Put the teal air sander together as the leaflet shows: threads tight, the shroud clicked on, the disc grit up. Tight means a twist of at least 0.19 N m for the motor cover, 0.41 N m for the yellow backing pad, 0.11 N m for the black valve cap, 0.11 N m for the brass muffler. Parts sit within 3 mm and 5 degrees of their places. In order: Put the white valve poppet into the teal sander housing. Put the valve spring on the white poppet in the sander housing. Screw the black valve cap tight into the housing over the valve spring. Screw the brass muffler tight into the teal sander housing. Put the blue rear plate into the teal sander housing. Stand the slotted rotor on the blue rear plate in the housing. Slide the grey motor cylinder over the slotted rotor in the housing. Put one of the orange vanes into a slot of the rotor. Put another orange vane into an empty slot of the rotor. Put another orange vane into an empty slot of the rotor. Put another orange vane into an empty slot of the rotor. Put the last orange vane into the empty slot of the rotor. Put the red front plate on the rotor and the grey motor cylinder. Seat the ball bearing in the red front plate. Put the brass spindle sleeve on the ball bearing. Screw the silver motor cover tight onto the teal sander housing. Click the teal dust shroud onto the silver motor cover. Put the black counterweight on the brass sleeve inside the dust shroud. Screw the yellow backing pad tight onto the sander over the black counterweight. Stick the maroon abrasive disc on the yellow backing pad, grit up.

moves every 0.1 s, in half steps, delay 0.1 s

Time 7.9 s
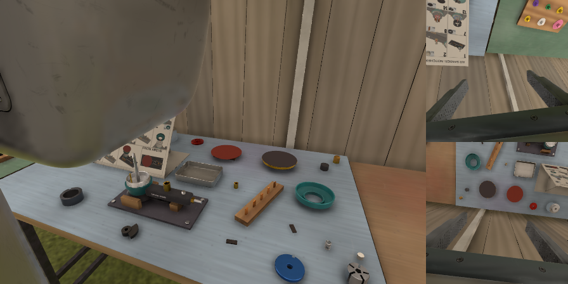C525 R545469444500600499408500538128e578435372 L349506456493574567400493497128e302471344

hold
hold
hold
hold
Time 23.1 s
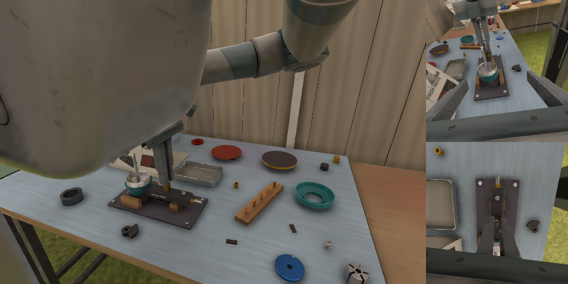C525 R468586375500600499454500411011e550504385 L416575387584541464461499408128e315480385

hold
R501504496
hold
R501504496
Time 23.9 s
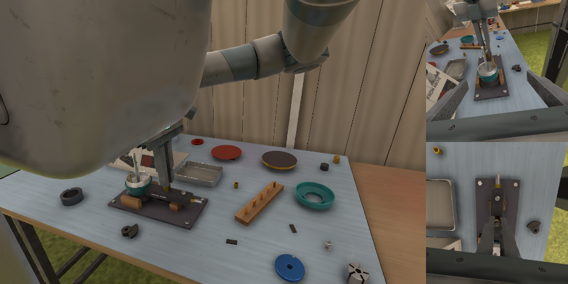C525 R468587375500600500454500411011e550504385 L416576387584541464461499408128e315480385

hold
hold
hold
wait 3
R501500496
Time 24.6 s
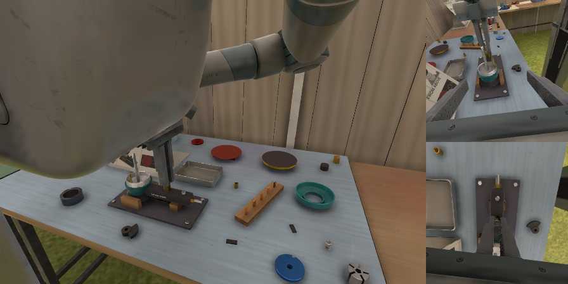C525 R468586375500600500454500411011e550504385 L416575387584541464461499408128e315480385

R501502498
hold
R501504498
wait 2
R501502498
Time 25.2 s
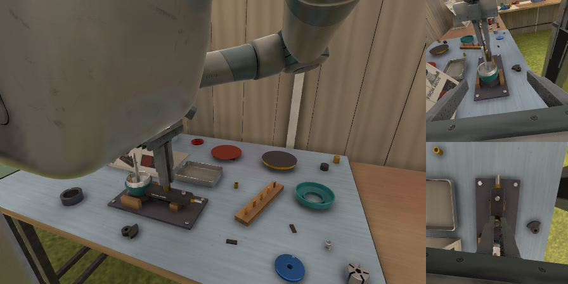C525 R468587375500600500454500411011e550504385 L416575387584541464461499408128e315480385

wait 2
R501500498500500500509
R501500498500500500513
R501498498
R501494498500500500504
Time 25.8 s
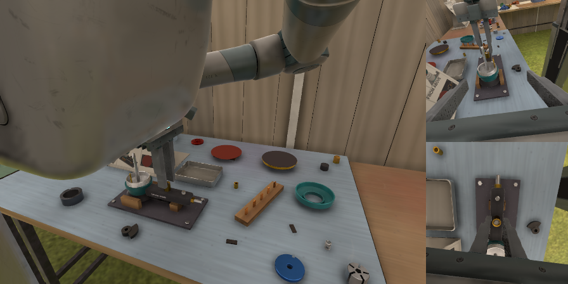C525 R467587375501600500454500411024e550504385 L416576387584541464461499408128e315480385

R501486496
R501476496
R507460494
R511450494
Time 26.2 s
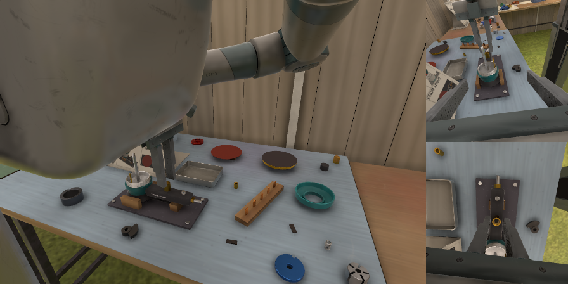C525 R468585375501600499454500411028e550504385 L416575387584541464461499408128e315480385

R511458494
R507474494
hold
hold
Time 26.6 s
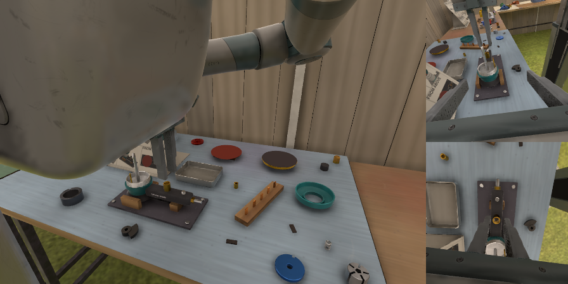C525 R469579374500600500454500411028e552500386 L416575387584541464461499408128e315480385

hold
R501498498
R505498498
R522500494502506501500
R548502489502512501500
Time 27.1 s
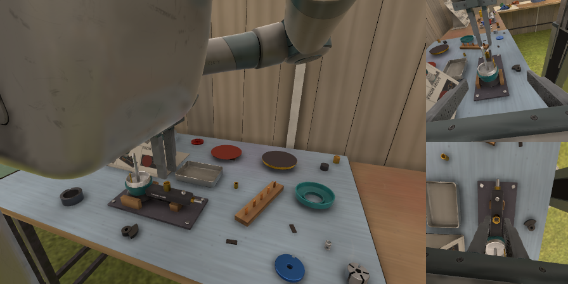C525 R469579374501600499454500411028e552499386 L416575387584541464461499408128e315480385

R580504482500522500500
R608506476499530502500
R627508473499534502500
R634508471500536500500
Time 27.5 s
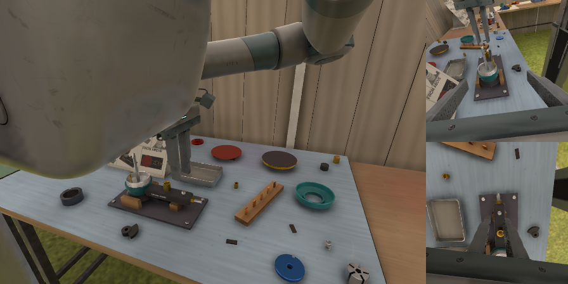C525 R480580372500600500444500417028e562500383 L416575387584541464461499408128e315480385

R635508470500536500500
R635508470500538500500
R635508470500538500500
R635508470500538500500
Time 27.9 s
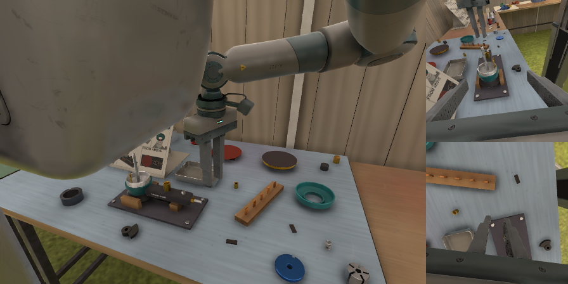C525 R501581368499600500429499429028e583499370 L416575387584541464461499408128e315480385

R637508470501538498500
R635510470500538500503
R633512464501536498500
R626514453500536500496
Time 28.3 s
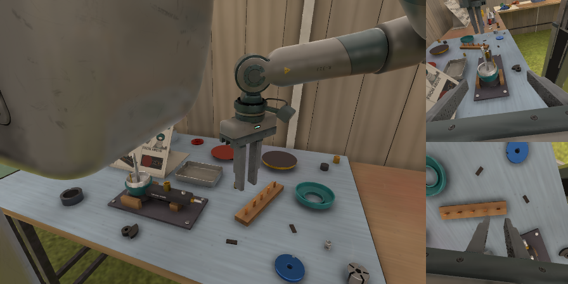C525 R521583364499600500417499445031e601497352 L416575387584541464461499408128e315480385

R621518438500536500500
R615522427500538500500
R612526420500538500500
R609528416499538497500
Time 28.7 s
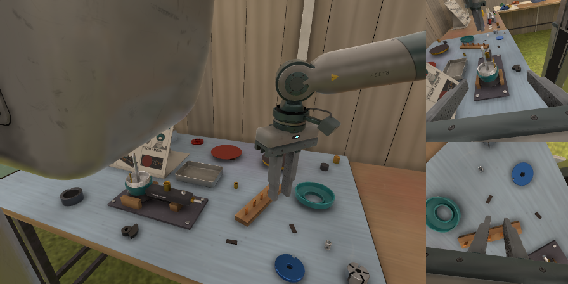C525 R540586355499600500407499462027e616495329 L416575387584541464461499408128e315480385

R606530417501536498500
R601534420498536499500
R581554431500528500500
R559574448500520500500e508506426
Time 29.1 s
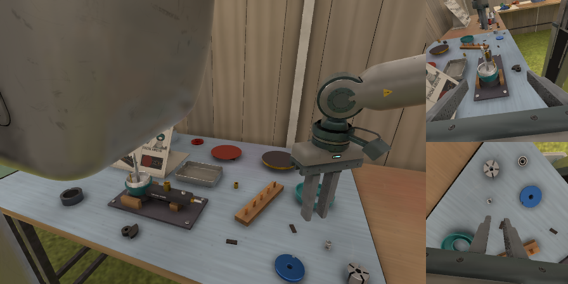C525 R555591343499600500402499481027e623493305 L416575387584541464461499408128e315480385

R535580466
R520572482
R507548492
hold
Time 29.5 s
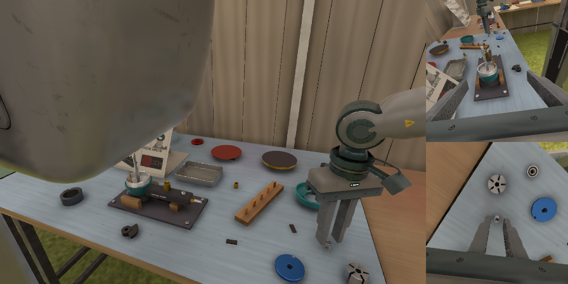C525 R561602338499600500401499487027e624494295 L416575387584541464461499408128e315480385

hold
hold
hold
hold
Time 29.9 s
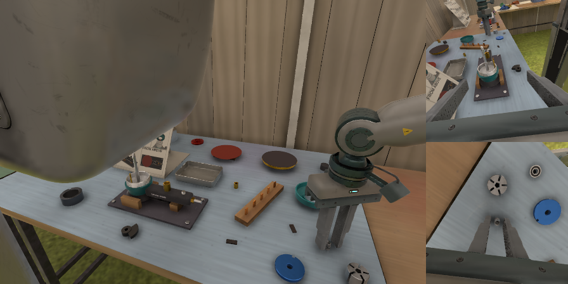C525 R561604338499600500401499487027e624496296 L416575387584541464461499408128e315480385

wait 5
R498500499500500500497
hold
R501500498500500500497
R501498498500500500497
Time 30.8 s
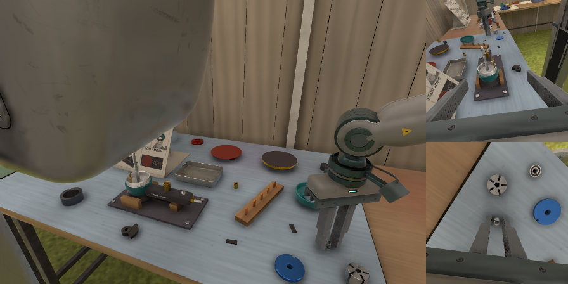C525 R561605338499600500401499487022e623496296 L416575387584541464461499408128e315480385

R501498498500500500497
R501498498500500500497
R499500497500500500497
R499500497500500500497
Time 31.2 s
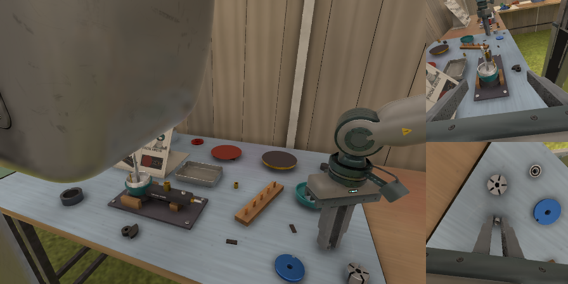C525 R561604338499600500401499487016e623496296 L416575387584541464461499408128e315480385

R499500497500500500497
R501498498500500500497
R501498498500500500497
R501498498500500500497
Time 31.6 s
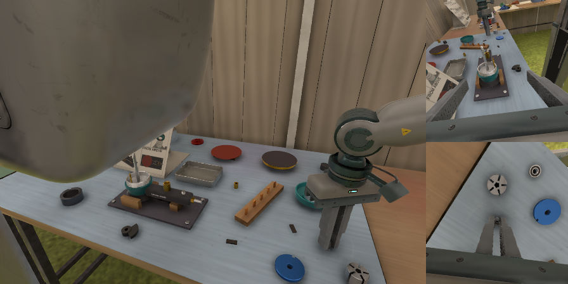C525 R561604338499600500401499487012e623496296 L416575387584541464461499408128e315480385

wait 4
R500478500
R497456503501496498500
R487430510501492498500
R475418520501488498500
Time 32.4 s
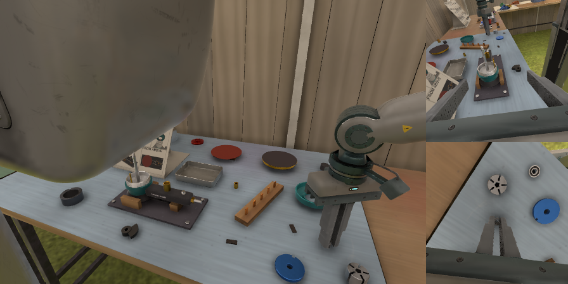C525 R561602338499600500401499487011e624495296 L416575387584541464461499408128e315480385

R450424538501480498500
R429438554500474500500
R412452564500468500500e473506638
R405460572500466500500
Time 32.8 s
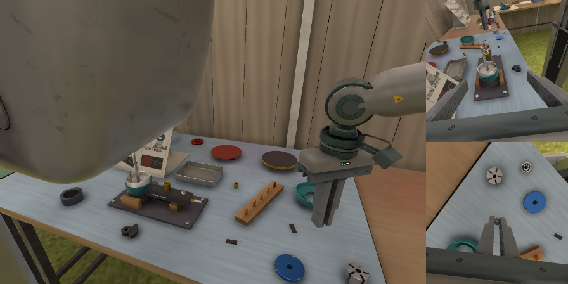C525 R555591343500600500402500478011e624493303 L416575387584541464461499408128e315480385

R400462572500464500500
R397464571500464500500
R394468567500464500500
R392472560500466500500
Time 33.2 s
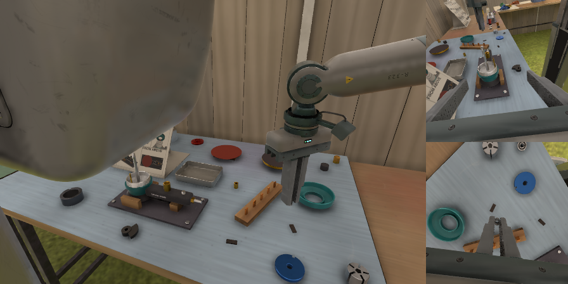C525 R541585354500600500408500461011e617494326 L416576387584541464461499408128e315480385

R386478549500466500500
R381484539500468500500
R375486532499468502500e397514629
R374488525501468503500
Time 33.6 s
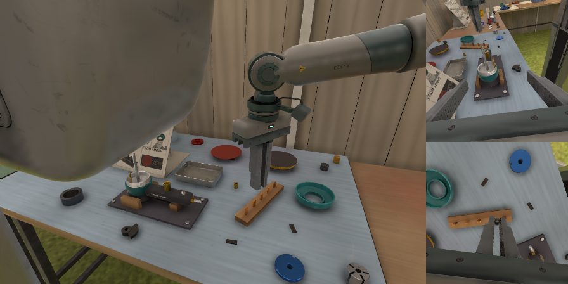C525 R524582363501600500417500445011e605496348 L416576387584541464461499408128e315480385

R374490525501468503500
R373490521502468501500
R373490523500468500500
R371490522500468500500
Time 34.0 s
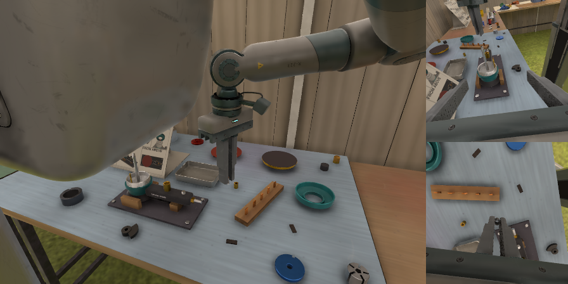C525 R505580368500600500427500432011e588498366 L416575387584541464461499408128e315480385

R371490522500468500500
R372492520502468501500
R373496521501468503500
R382504520501470503500
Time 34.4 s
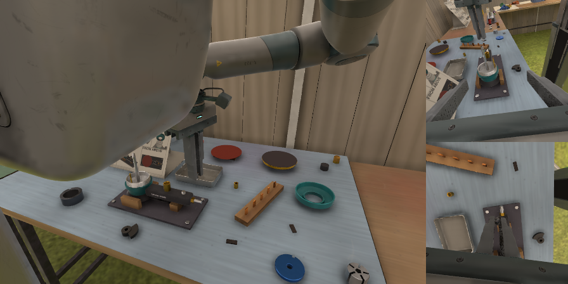C525 R485579371501600500440500420011e568499379 L416576387584541464461499408128e315480385

R405518516501476503500
R435528511502482501500
R463526507
R484516502
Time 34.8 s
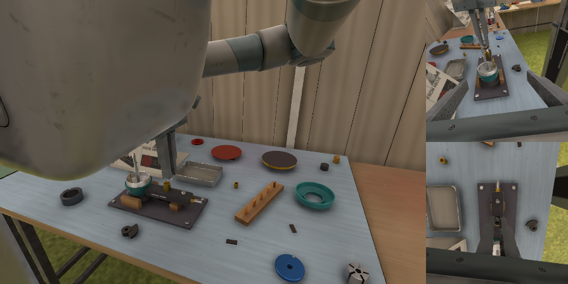C525 R469581374500600500451500413011e552501386 L416576387584541464461499408128e315480385

hold
hold
hold
hold
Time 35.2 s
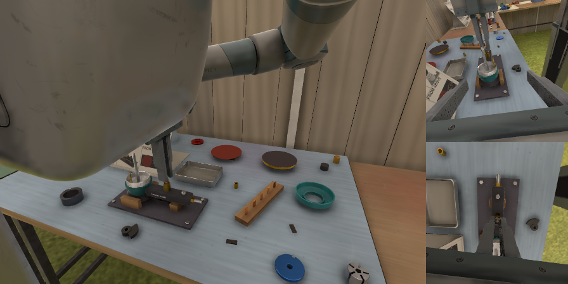C525 R467583375500600501453501412011e550502386 L416575387584541464461499408128e315480385

R501500498
R501502498
R501504496
R501504496
R501506496
R501506498
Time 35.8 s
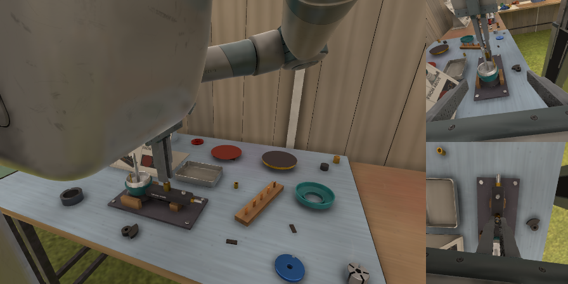C525 R467584375500600501453501412011e550503386 L416575387584541464461499408128e315480385

R501506498
R501506498
R501506498
R501506496498500499500
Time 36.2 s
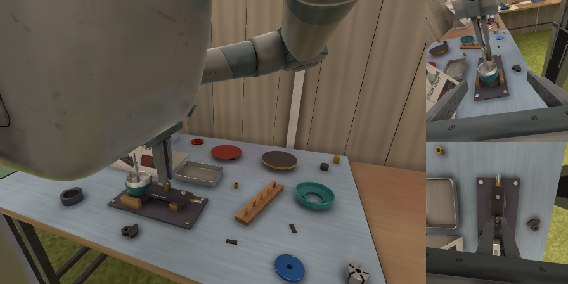C525 R467585375500600501453501412011e550503386 L416575387584541464461499408128e315480385

R501506496
hold
R501504498
hold
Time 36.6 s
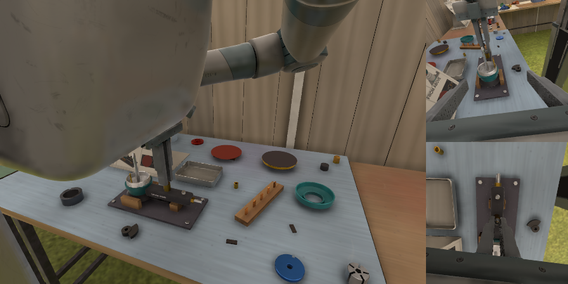C525 R467586375500600500453500412011e550504386 L416575387584541464461499408128e315480385

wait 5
R501498496
hold
hold
R503498497502500501509
hold
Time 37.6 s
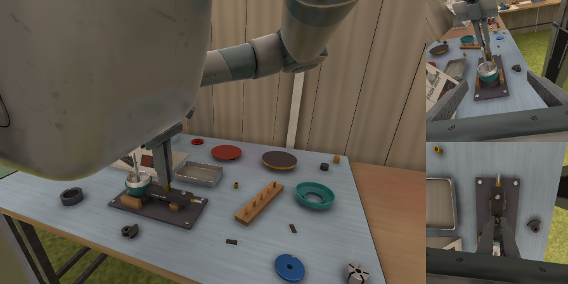C525 R467586375500600500453500412011e550504386 L416575387584541464461499408128e315480385

hold
hold
R501498496500500500504
hold
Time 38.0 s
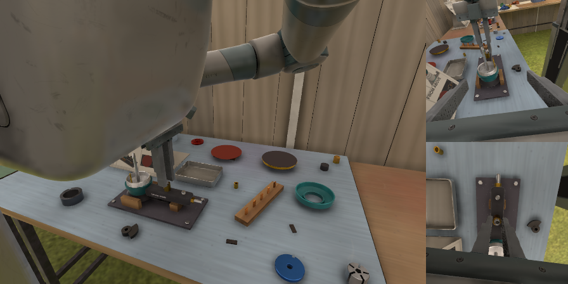C525 R467586375500600500453500412020e550504385 L416575387584541464461499408128e315480385

R503486497
R506464496
R525450503500508500500
R553448513500518500500
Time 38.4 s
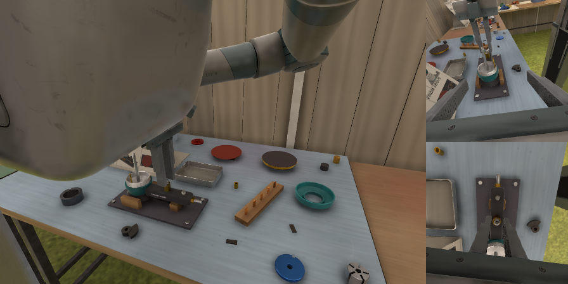C525 R467585375500600500453500412024e550503386 L416576387584541464461499408128e315480385

R585460525500530500504
R610476533500540500500
R623490538500546500500
R630498541500548500500
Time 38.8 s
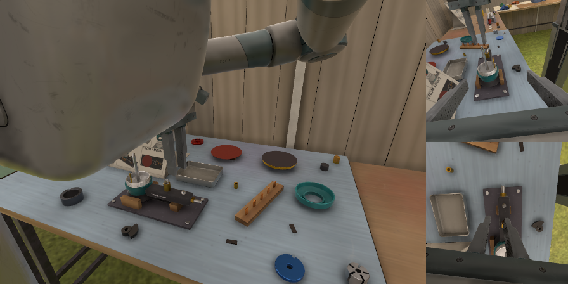C525 R477578378500600500443500418028e561498383 L416576387584541464461499408128e315480385

R632500542500548500503
R633500544500548500500
R634500542500550500503
R636500543502550501500
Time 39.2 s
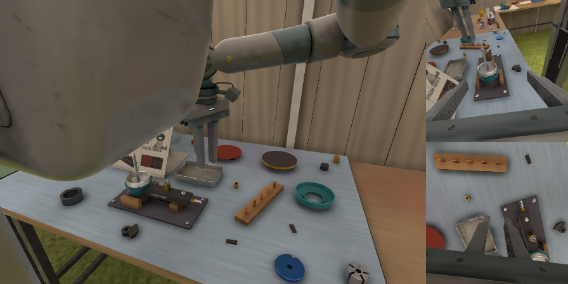C525 R497578385500600500424500435031e580495373 L416575387584541464461499408128e315480385

R636502543502550501503
R636504543500548500500
R633508544500548500500
R633512544501548498500
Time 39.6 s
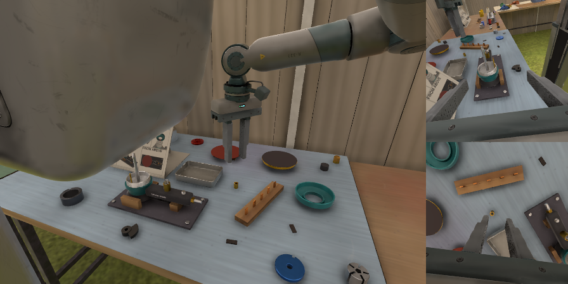C525 R517579392499600500410499457037e595493361 L416575387584541464461499408128e315480385

R636516543501548498505
R636516543501548498500
R638516542500548500503
R638516544502548501500
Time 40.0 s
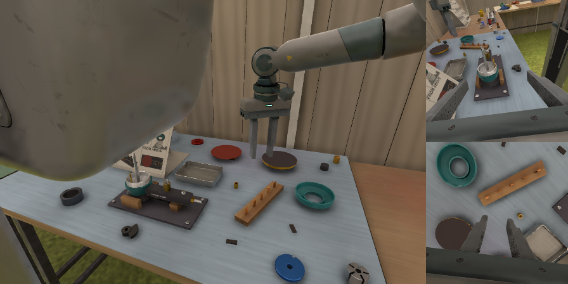C525 R537581399500600500402500481042e604492350 L416575387584541464461499408128e315480385

R638516544502548501500
R636514543503548499500
R636512543501548498500
R636512543501548498500
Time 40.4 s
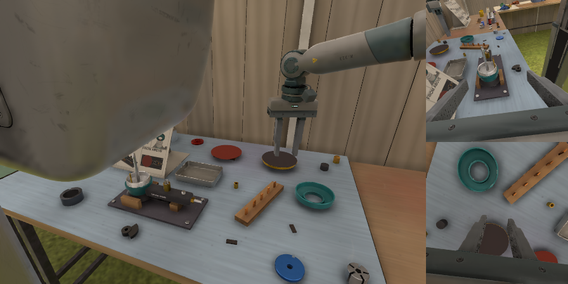C525 R558584406499600500400499506045e610492342 L416575387584541464461499408128e315480385

R638514542501548498504
R638514542501548498500
R631522539502546501500
R621536537502544501497
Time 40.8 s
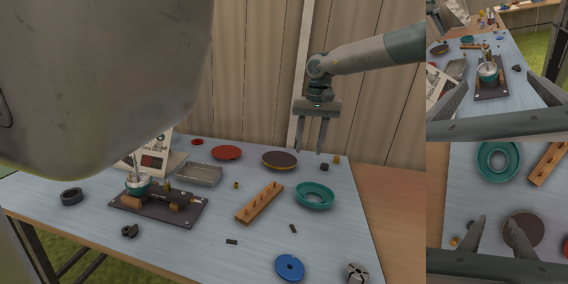C525 R579586413500600500405500531049e612492339 L416575387584541464461499408128e315480385

R596548529503538499500
R567556522501528498500
R538550513501518498500
hold
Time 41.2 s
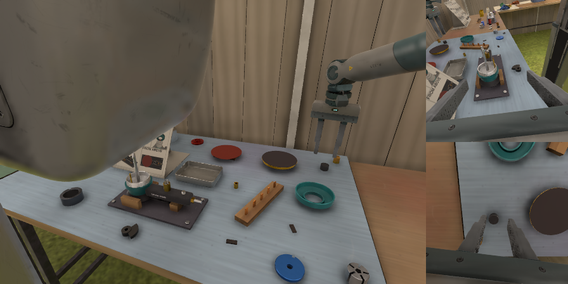C525 R595592418499600500414499550046e611495339 L416575387584541464461499408128e315480385

hold
hold
hold
hold
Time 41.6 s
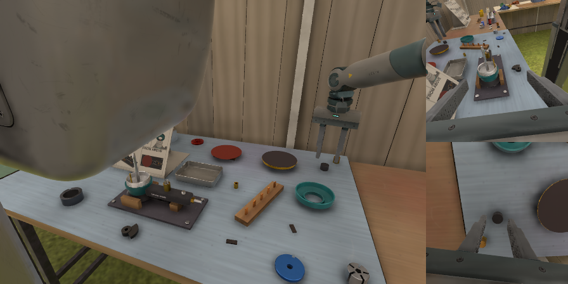C525 R597596419499600500416500554046e610498340 L416575387584541464461499408128e315480385

R501506498500500500503
R501514498500500500497
R501524498
R498532499501500498497
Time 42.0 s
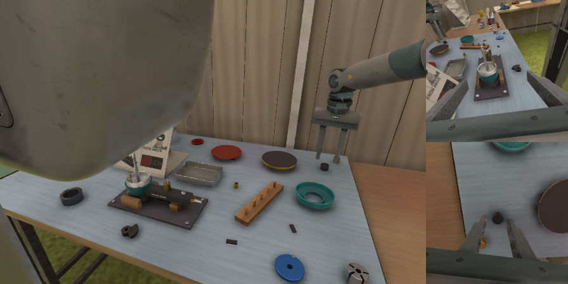C525 R597598419499600500416500554043e609498340 L416575387584541464461499408128e315480385

R498536499501500498497
R498538499501500498497
R500534500
R500526500
